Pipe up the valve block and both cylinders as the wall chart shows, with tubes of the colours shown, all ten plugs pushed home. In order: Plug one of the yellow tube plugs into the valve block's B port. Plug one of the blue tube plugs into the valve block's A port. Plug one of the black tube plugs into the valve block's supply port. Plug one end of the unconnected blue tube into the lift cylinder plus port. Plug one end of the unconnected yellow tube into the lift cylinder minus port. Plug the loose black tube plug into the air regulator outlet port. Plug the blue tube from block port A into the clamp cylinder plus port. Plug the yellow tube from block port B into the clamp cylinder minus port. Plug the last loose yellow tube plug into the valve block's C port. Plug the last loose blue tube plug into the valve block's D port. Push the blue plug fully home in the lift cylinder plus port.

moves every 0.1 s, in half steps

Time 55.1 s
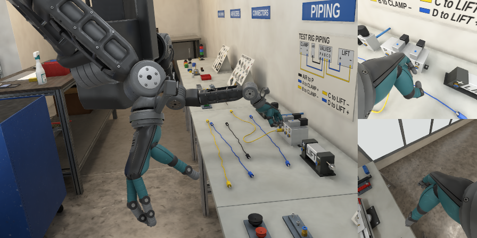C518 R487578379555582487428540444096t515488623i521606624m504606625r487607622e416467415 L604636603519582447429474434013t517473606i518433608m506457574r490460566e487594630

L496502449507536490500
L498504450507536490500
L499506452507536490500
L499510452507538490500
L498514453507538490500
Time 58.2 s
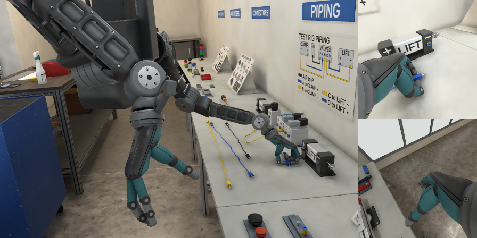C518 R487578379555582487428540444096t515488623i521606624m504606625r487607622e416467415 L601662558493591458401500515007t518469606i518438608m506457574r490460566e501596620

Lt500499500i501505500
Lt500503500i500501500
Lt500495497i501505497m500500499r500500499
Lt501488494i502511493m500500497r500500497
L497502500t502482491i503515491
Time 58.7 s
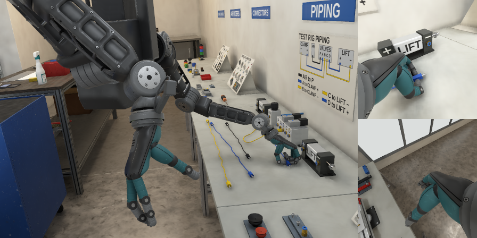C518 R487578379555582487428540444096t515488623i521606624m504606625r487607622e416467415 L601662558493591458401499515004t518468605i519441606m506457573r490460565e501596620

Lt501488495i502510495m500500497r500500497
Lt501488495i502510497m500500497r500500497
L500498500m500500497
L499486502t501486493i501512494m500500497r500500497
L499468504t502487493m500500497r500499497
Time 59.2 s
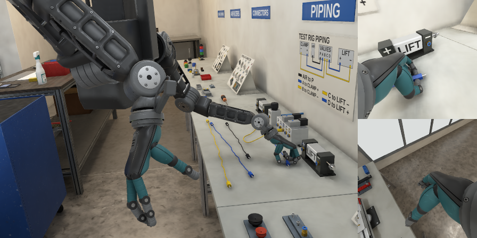C518 R487578379555582487428540444096t515488623i521606624m504606625r487607622e416467415 L601661558493591458401499515003t517467606i519442607m506457568r490460560e501596620

L500452510496490502500t502492496i501507497m500500497
L499442514495478504500t502493496i501506497m500500497r500499497
L498440519494468508500t501493496m500500497
L500442523493464510500m500499498r500499498
L502450534493464510500t501491495i502508496
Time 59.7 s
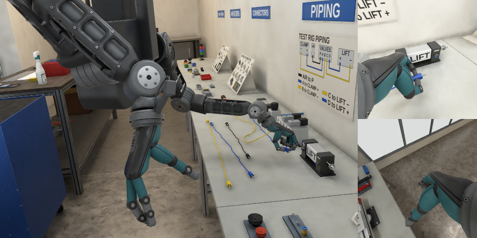C518 R487578379555582487428540444096t515488623i521606624m504606625r487607622e416467416 L601646562498588453400495494003t518467606i518441607m507456564r490458556e495596623

L499460544493464510500t501492495i501508497m500499499r500498499
L499470554493462510500t501493496i501507498
L498480559493462510500t501492495i501507497
L498490562493464510500t501493496e479502504
L498496562493464510500e480502503
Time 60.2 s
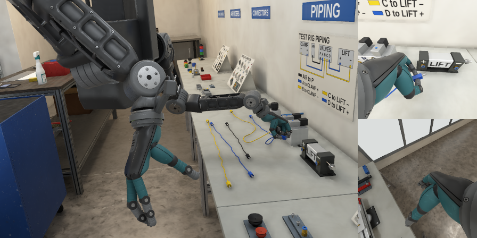C518 R487578379555582487428540444096t515488623i521606624m504606625r487607622e416467416 L601639574507585448408486464003t518467606i518441607m506455563r490456555e488598623

L497498563493464510500
L494502561493464510500
L495504559493462510500
L495506559493462510500
L494508561493464510500
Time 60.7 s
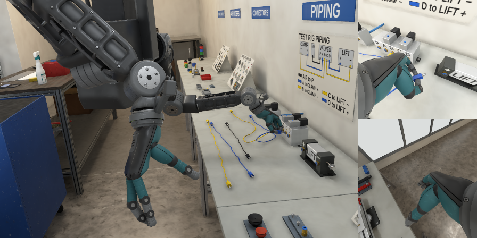C518 R487578379555582487428540444096t515488623i521606624m504606625r487607622e416467415 L600639593519582446429473434003t518467606i518441607m506455563r490456555e483599621

L493508562494464511500
L496508562494462511500
L497510560493462510500
L495510559494464508500
L494510561494464508500e504502495
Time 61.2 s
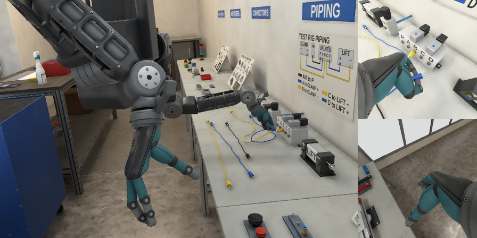C518 R487578379555582487428540444096t515488623i521606624m504606625r487607622e416467415 L599641608529581448455464418003t518467606i518441607m506455563r490456555e482601618

L497510560493462510500e510502497
L498510562493462510500
L498512559493464510500
L498512559493464510500
L504518564496468509500
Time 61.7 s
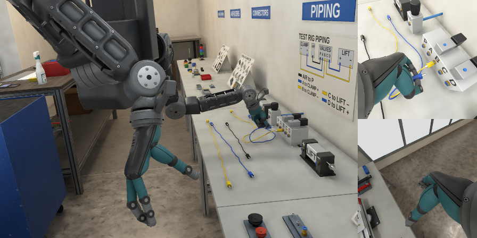C518 R487578379555582487428540444096t515488623i521606624m504606625r487607622e416467416 L598645626540580455492454411003t518467606i518441607m506455563r490456555e486602616

L513522565497476508500
L524528558498486503500
L534530548t501491495i501508496
L534526528t501492496
L529516512t502490495i502509496
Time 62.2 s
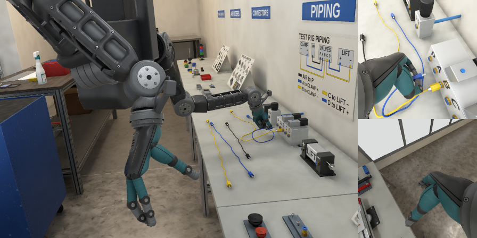C518 R487578379555582487428540444096t515488623i521606624m504606625r487607622e416467416 L605652640542580458504452412003t518467606i518441607m506455563r490456555e496599617

L516508502t502488493i502511495
Lt501492496i501507497
Lt501493496
Li501506497
hold
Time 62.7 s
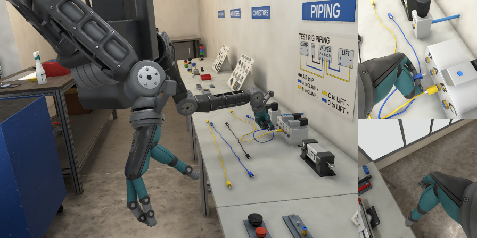C518 R487578379555582487428540444096t515488623i521606624m504606625r487607622e416467416 L607653640543580458504453412003t519467606i518441607m506455563r490456555e498598617

L503498500502502501500
L509496502499508504500
L515494504499512504500
L513496503500508503500
L508498499
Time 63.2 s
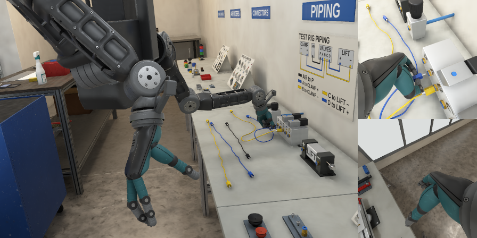C518 R487578380555582487428540444096t515488623i521606624m504606625r487607622e416467416 L609652640538581456499453412003t519467606i518441607m506455563r490456555e501597618

L504502498
hold
L503502502
L502504501
L500504500
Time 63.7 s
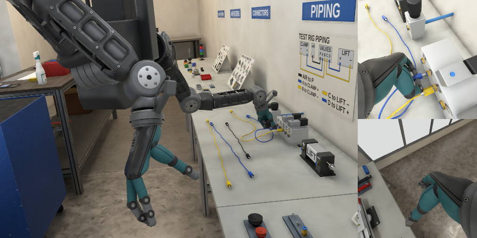C518 R487578379555582487428540444096t515488623i521606624m504606625r487607622e416467416 L610652640538582456500453412003t519467606i518441607m506455563r490456555e502596618

L500504500
L502504501
L503502500
L504496501
L506494499
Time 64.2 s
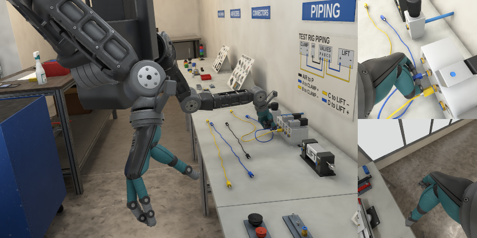C518 R487578379555582487428540444096t515488623i521606624m504606625r487607622e416467416 L610653640538582456500453412003t519467606i518441607m506455563r490456555e503596618

Lt500493496i501507497
Lt501491495i502509496
Lt501489494i502511495
Lt501487493i502513494
L503498500t502485492i503515492
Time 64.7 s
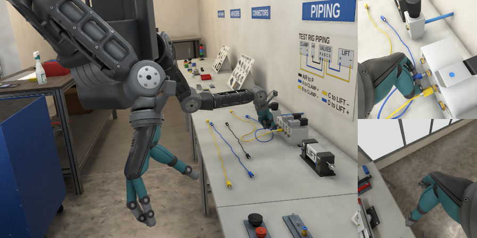C518 R487578379555582487428540444096t515488623i521606624m504606625r487607622e416467416 L610652640538582456500453412003t518466606i518441607m506455563r490456555e503596618

L496498499t502484491i503516491
L488498499
L483500499t502484492i503514493
L483500499t501489495i501510496m500499499
Lt501492496i501508497
